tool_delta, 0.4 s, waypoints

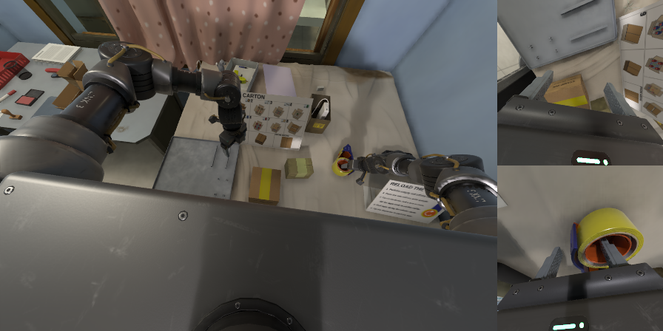R 566 841 371, 6 94 33, -98 0 18, 71. L -59 626 381, 0 100 0, 63 0 78, 97. Base. Camera 874, 0 91 42, 100 0 0

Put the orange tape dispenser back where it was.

R500501500500499500529 L499500500 B500500500
